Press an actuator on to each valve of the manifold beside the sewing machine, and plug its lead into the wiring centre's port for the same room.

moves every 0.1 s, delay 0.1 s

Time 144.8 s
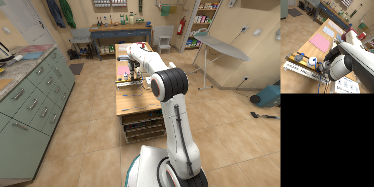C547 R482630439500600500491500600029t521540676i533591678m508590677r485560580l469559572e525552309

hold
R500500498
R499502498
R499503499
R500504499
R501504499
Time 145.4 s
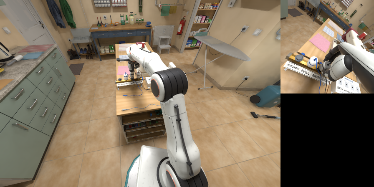C547 R481631439500600500491500600029t521540676i533591678m508590677r485560580l469559572e525552310

R501503499
R501502499
R501502499
R500501499
R500501498
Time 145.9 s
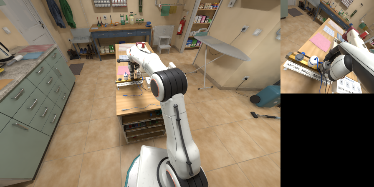C547 R481634439500600500491500600029t521540676i533591678m508590677r485560580l469559572e525553310

R501502498
R501502499
R501500499
R500500499
R500501499
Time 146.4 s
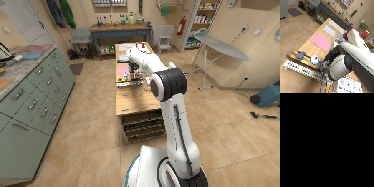C547 R481635439500600500491500600029t521540676i533591678m508590677r485560580l469559572e525553310

R500502499
R500503499
R501504499
R500505499
R500505499
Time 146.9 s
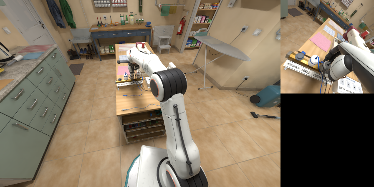C547 R481636440500600501491499600029t521540676i533590678m508589677r485560580l469559572e524553311

R500507499
R500508499
R501499499
hold
hold
R500499499
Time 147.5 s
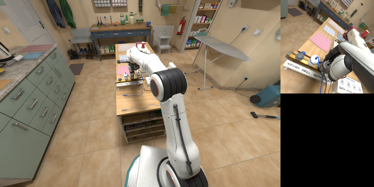C547 R481636439500600500491500600029t521540676i533590678m508589677r485560580l469559572e524553310

hold
hold
R500498499
R500497499
R500496499
R500495499501500500500
hold
hold
hold
hold
hold
R501498499
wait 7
R501499499t502525492i498487496m500489496
Rt500507498i500496499m500497499
Rt500499500i500501500m500501500
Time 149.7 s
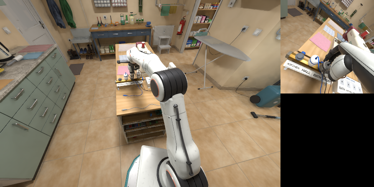C547 R481636439500600501491499600029t521540676i533590678m508590677r485560580l469559572e525553310

Rt500499500i500501500m500501500
Rt500499500i500502500m500502500
Rt500499500i500502500m500502500
Rt500495500i500507500m500507500r500499502l500499502
Rt500489500i500512500m500512500r500499505l501497504
Rt501491500m501511500r500499505l501496506
Rt501495500r500498509l501498507
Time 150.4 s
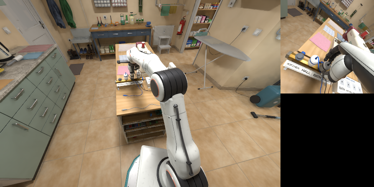C547 R481636439500600501491499600046t521532677i534599678m508599678r486559582l469558574e525553310

hold
Rr500499507l501500502
Rt500501500r500500503l500500503
Rr500500502
Rr500500501
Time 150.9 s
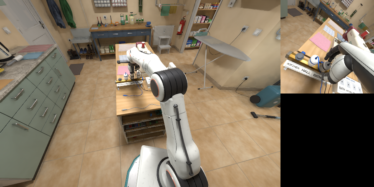C547 R481636439500600501491499600057t521527677i534605678m509605678r486557593l470556582e525553310

Rl501500501
Rl501500501
R501496498
R501488498
R501478498
R501468499
